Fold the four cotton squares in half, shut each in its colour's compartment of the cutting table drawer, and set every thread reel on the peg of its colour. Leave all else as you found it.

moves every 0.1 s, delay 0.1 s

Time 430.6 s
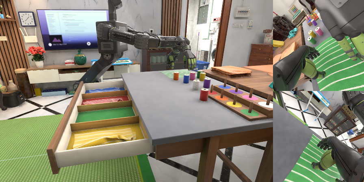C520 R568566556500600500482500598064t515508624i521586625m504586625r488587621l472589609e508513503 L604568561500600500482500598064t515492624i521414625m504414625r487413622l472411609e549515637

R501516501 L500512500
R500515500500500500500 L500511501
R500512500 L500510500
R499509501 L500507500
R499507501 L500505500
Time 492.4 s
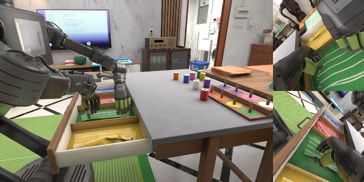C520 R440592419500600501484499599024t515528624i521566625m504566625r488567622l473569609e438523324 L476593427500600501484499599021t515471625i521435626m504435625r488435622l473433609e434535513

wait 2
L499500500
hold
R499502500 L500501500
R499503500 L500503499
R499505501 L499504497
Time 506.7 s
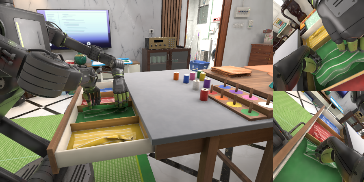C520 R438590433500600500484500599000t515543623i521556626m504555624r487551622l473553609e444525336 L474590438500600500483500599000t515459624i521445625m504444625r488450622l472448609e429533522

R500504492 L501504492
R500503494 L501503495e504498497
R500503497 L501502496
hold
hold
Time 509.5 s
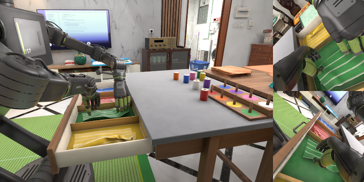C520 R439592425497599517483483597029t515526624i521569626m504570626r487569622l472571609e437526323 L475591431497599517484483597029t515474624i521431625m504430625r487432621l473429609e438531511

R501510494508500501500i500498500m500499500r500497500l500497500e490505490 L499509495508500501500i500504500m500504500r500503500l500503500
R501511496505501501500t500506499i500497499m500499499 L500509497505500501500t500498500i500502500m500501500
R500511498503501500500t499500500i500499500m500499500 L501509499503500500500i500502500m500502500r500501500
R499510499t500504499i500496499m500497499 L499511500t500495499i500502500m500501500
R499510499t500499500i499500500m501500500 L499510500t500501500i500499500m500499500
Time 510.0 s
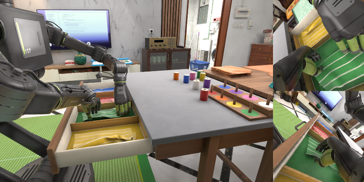C520 R440597423496597526484474595022t515529624i521565625m504567625r487566622l472568609e432530320 L475596430496597526484474595022t515471624i521435625m504434625r487434621l473432609e440532506

R500509500t500505499i500497499m500499499 L500508500t500496499i500502500m500501500
R500506500t500499500i500501500m500500501 L500506499t500502500i500499500
R500503500t500504500i500498500m500498500
Rt501507498i500496499m500497499 L499502500i500499500
Rt501509498i500495499m500497499
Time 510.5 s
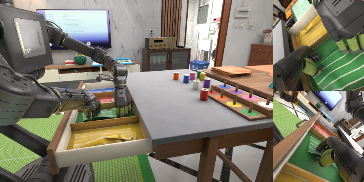C520 R440599423496597526484474595016t515533623i521562625m504565625r487566622l472568609e432531321 L475599430496597526484474595022t515471624i521434625m504435625r487434621l473432609e440533505

Rt500495502i500503501m500500501
Rt499492502
hold
hold
Rt500497501
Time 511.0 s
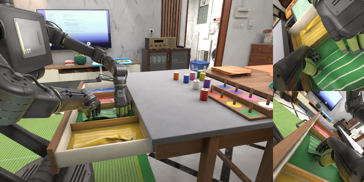C520 R440599423496597526484474595021t515530624i521565626m504565626r487566622l472568609e432531321 L475599430496597526484474595022t515472624i521434625m504435625r487434621l473432609e440533505

L500500501
R499502501
Rt500497501
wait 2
Rt500503499i500497499m500498499r500498500l500498500 Li500501500r500502500l500502500
Rt500508498i500495499m500497499 Lt500495499i500503499m500501499
Rt501513496i500493498m500496498 Lt500500501i500501500m501500500
Rt501511497m500497499 Lt500495499i500502499m500501500
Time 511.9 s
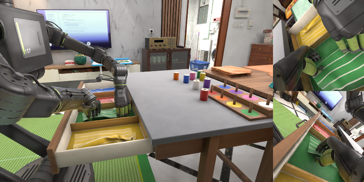C520 R440600423496597525484474595014t515533623i521561625m504563625r487564622l472566609e432531321 L476599430496597526484474595019t515470623i521436625m504435625r487436621l473434610e440533505

Rt499495502i500503501m500501501 Lt501492498i500504499m500502500
Lt500499500i500499500m500499500r500503500l500504500
Lt500497500i500501500m500501500
Lt499504501i500497501m500500501r500503500
Rt500499500i500499500m500499500r500495500l501495500 Lt500498499i500501500m500502500r500500501l500500499
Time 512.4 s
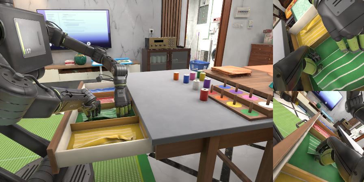C520 R440599423496597526484474595015t515534624i521563625m504563625r487564622l472566609e432531321 L475599430496597526484474595015t516466623i521437624m504436625r487439621l472437610e440533505

Rt501504499i500497499m500498499r500493500l501494500 Lt500502501i500498501m500499500r500499500l500499500
Rt501509498i500495499m500497499r500494500 Lt500497500i500501500m500500499
R500501500t501512496i500494498m500497498l500497500 Lt500493498i500503499m500501499
Rt500496501i500500501m500499501r500503500l500503500 Lt500501500i500501500m500500501
Rt499492502m500500501r500504500 Lt500498499i500502499m500501500
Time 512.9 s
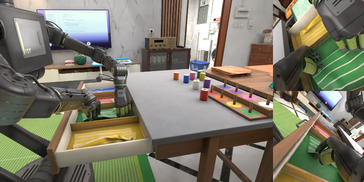C520 R440600423496597525484474595002t516542622i521558624m504560624r487557622l473560609e432531321 L476599430496597526484474595010t516462623i521438624m504437624r487438621l472437609e440533505

Rt499490503i500503501m500501501 Lt500505502i500498501m500499501
Lt500498500i500501500m500500499
Lt501493498i500503499m500501499
Lt500502500i500502500m500503500
Rt500499500r500497500l500497500 Lt500501500i500499500m500500501r500503500l500502500
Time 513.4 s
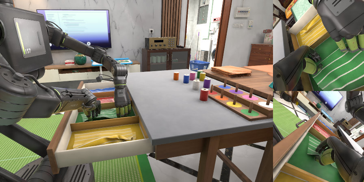C520 R440599423496597526484474595012t515534624i521561625m504561625r487561622l473563609e432531321 L476599430496597526484474595008t516461622i521440624m504437624r487438621l472437609e440533505

Rt500505499i500498500m500499500r500495500l500494500 Lt499505502i500500501m500502501
Rt501509497i500496499m500498499r500495500 Li500499500m500499500r500502500
Rt501513496i500494498m500497499 Lt500496499i500502499m500501499
Rm500497499r500498500 Lt500501500i500499500m500501500
Rt499492502i500503501m500501501r500502500l500502500 Lt500496499i500502500m500502500
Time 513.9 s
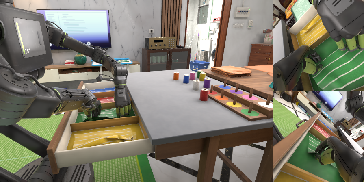C520 R440600423496597525484474595000t516543622i521557624m504559624r487556622l473558609e432531321 L476599430496597526484474595010t515464623i521440624m504438625r487441621l472438609e440533505

Rt500496501i500500501m500501500r500499500l500499500 Lt501493498i500504500m500503500
Rt500502500i500497500m500499500 Lt501490497i500505499m500503499
Rt501509497i500494498 Lt500503501i500498500m500499500
Rt499496502i500501501m500501501r500502500l500503500 Lt499502501i500499500m500501500
Rt499494502i500502501m500501501r500501500l500501500 Lt499507502i500498501m500499501r500502500l500502500
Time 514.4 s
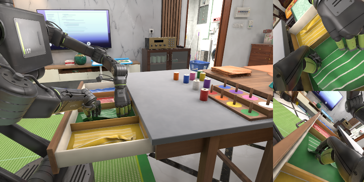C520 R440600423496597525484474595000t516542622i521556624m504558624r487555622l473557609e432531321 L476599430496597526484474595003t516459622i521442624m504440625r487441621l473438609e440533505

Rt500499501i500499500r500498500l500498500 Lt500499500i500502500m500501500
Rt501508497i500495498m500497499r500496500l500496500 Lt500502501i500502501m500503500l500502500
Rt501513496i499493498m500496499 Lt500499500i500499500m500501500r500501500
Rt500499500i500501500m500499500 Lt500495499i500501500m500502500
Rt500503500i500498500 Lt500501500m500499500
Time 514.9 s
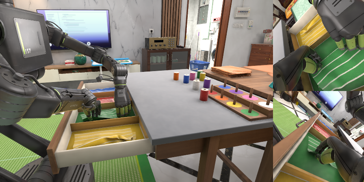C520 R440600423496597526484474595000t515542623i521556625m504556625r487553622l472555610e432531321 L476599430496597526484474595005t515462623i521442625m504442625r487443621l472441609e440533505

Rt501508497i500495498m500499499r500499500l500499500 Lt500497499i500504499m500501499
Rt501508497 Lt500504501i500501500m500501500
Rt501508497m500498499 Lt500499500m500501500r500504500l500504500
Rt501508497i499494498r500499499 Lt500500502i500501501m500503501l500505500
Rm500499500 Li500503501m500504501r500505500l500506500
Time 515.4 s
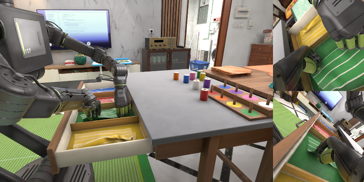C520 R440600423496597526484474595000t515542623i521556625m504556624r487553622l472554609e432531321 L476599430496597526484474595002t515461624i521444625m504444625r487445621l472444610e440533505

Lt500498501r500504500
Lt500495500i500505500m500505500r500505500l500505500
Lt500494499i500506499m500506499r500505500l500505500
Lt500494500i500506499m500506500
Lt500496499i500503499m500501499
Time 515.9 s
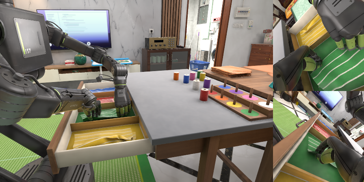C520 R440600423496597525484474595000t515542623i521556625m504555624r487552621l472554609e432531321 L476599430496597526484474595000t515458625i521448626m504451626r487452622l472451610e440533505

Lt501491497i499506498m500502499
Lt501484494i499511496m500505497
Lt502482494i499512496m500506498
hold
hold
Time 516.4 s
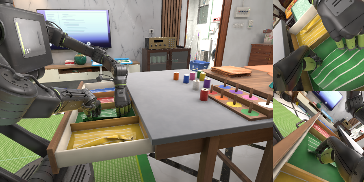C520 R440600423496597526484474595000t515542623i521556625m504555624r487552621l472554609e432531321 L476599430496597526484474595000t514456625i522449626m503452626r487453622l472452610e440533505

R499499500498499500500 L499499500
R499497500497500500500 L499498500m501505498l500499500
R500496501495500499500 L499495500t502489496i498507497m501502498r500498500l500497500
R500495502494500499500e513485507 L499494499t501497498i499503499m501499499r500496500l500496500
R500494502493500499500 L499493499t501509500i500493500m500490501r500492500l500490500
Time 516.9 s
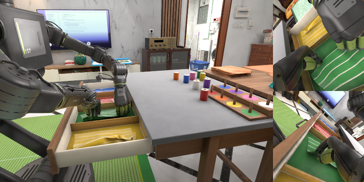C520 R440598423497598519483481597000t515542623i521556625m504555624r487552621l472554609e436527323 L475597430496597526484474595000t515456625i521448626m504451625r487451621l472449609e440532505

R499495501493500499500 L499493500499500500500t500504499i500499499m500496500r500495500l500495500
R498495500493500499500 L498493501497500500500t500512500i500491500m500488501r500489500l500491500
R499494500493500499500 L498493501496500499500t500504500i499496500m500496499r500495500l500496500
R499495501494500499500 L497493500496500499500t500512500i499488500m500488499r500488500l500492500
R499495501494500499500 L497493499497500499500t500503500i500496500m500497500r500496500
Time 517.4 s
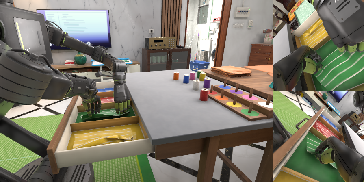C520 R440594423499600506483494598000t515542623i521556625m504555624r487552621l472554609e440523327 L475592430497598520484479597012t515467625i521440626m504440625r487440621l472439610e439531508

R500496500495500499500 L497495500497500500500t500509500i500490500m500491500r500490500l500492500
R500497500496500499500 L498497500i500494500r500494500l500492500
L498499499499500500500
L499500499
hold
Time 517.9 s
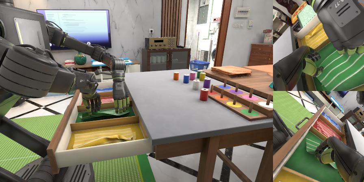C520 R440593423500600500483500599000t515542623i521556625m504555624r487552621l472554609e442521329 L474591429497598517484482597030t515475625i521431626m504431625r487430621l473428610e438531510

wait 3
L499502500499500500500
L500504499497500499500i500501500m500501500r500501500l500501500
L499507499495500499500
L498508499494500499500t500499500
L498509498494499499500i500501500
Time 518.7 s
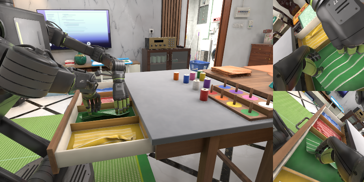C520 R440593423500600500483500599000t515542623i521556625m504555624r487552621l472554609e442521328 L474593429498599512484488598029t515475625i521431626m504432625r487431621l473429610e436534512

L499509498495499499500
L499509499497500499500
L499509500
L499509501499500500500e500500501
L499509500
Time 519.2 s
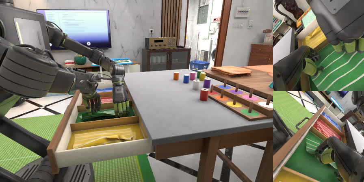C520 R440593423500600500483500599000t515542623i521556625m504555624r487552621l472554609e442521328 L474597428499600506483494598028t515474625i521432626m504432625r487431621l473429610e434536512

L499507500
L499505500
hold
hold
hold
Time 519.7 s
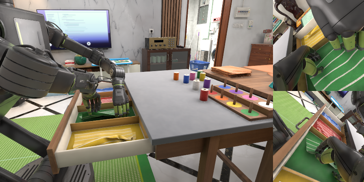C520 R440593423500600500483500599000t515542623i521556625m504555624r487552621l472554609e442521328 L474600428499600505483495598028t515474625i521432626m504432625r487431621l473429610e434537512

hold
Lt500497500i500502500m500501500r500507500l500507500
Lt501492498i500505499m500502499
Lt500497500i500502500m500501500
Lt500494498i500504499m500502499r500503500l500503500
Lt500500501i500502501m500504501r500499500l500499500
Lt500502500i501500500m500499500r500501500l500501500
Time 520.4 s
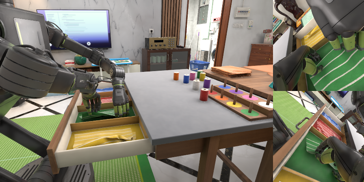C520 R440593423500600500483500599000t515542623i521556625m504555624r487552621l472554609e442521328 L474600428499600505483495598017t515468623i521437625m504434625r487438621l472436610e434537512

Lt500498500i500501500m501500500r500501500
Lt500501500m500501500r500501500l500501500
Lt500496499i500504499m500503500r500504500l500504500
Lt500498500i500503500m500504500r500501500l500501500
Lt500500501i500500501m500502500r500502500l500502500
Lt500498500i500501500r500501500l500501500
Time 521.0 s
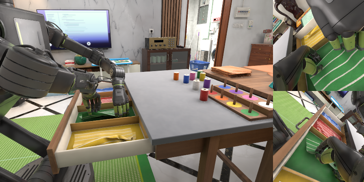C520 R440593423500600500483500599000t515542623i521556625m504555624r487552621l472554609e442521328 L474600428499600505483495598013t515467624i521440625m504437625r487441621l472439610e434537512

Lt500499500i500501500m500503500r500499500l500499500
Lt500496499i500504499m500501500r500503500l500503500
Lt500497500i500503500m500504500r500501500l500501500
Lt500498500i500501500m499500500r500504500l500504500
Lt500495498i500502499m500502499
Lt501489497i500506498m500503499r500503500l500503500
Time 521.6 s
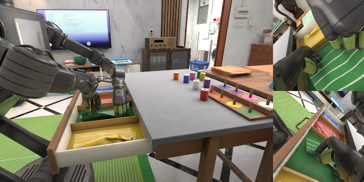C520 R440593423500600500483500599000t515542623i521556625m504555624r487552621l472554609e442521328 L474600428499600505483495598007t515464624i521442625m504440625r487444622l472442610e434537512

hold
hold
Lr500501500l500501500
Lt500494498i499505499m500502500r500502500l500502500
hold
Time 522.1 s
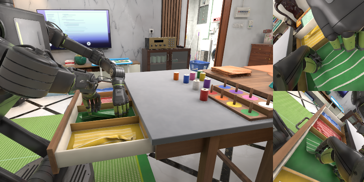C520 R440593423500600500483500599000t515542623i521556625m504555624r487552621l472554609e442521328 L474600428499600505483495598000t516458622i521444625m504443624r487446622l472444610e434537512

Li499506498
Lt501493497m500502499r500501500
Li500506498r500501500l500501500
hold
hold
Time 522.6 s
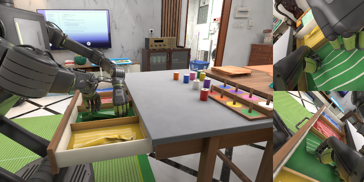C520 R440593423500600500483500599000t515542623i521556625m504555624r487552621l472554609e442521328 L474600428499600505483495598000t516458622i521445625m504445624r487448622l472446610e434537512

R499500500 L499499500
R499499501 L499497500499500499500
R499498501 L500495500
R499498501 L500493501
R499497500 L500490501499501500500
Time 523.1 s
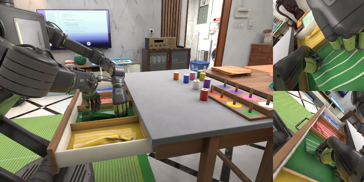C520 R440592423500600500483500599000t515542623i521556625m504555624r487552621l472554609e442521329 L474597428500600504483496598000t516458622i521445625m504445624r487448622l472447610e433536513

R499497500 L500489502498501499500
R500496501 L501488502498500499500
R500495502 L501488502498500500500
R499495503e503493502 L500489504
R499494504e504493503 L499489505499500499500t501493498
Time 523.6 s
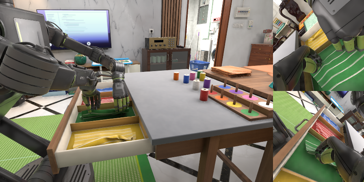C520 R440589424500600500483500599000t515542623i521556625m504555624r487552621l472554609e443519329 L474591430500600501484499599000t516458622i521445625m504446624r487448622l472447610e433533516

R498493506 L498489506
R497492507 L498491507
R498491507 L498490508
R499492507 L498491508
R498492508 L498492508
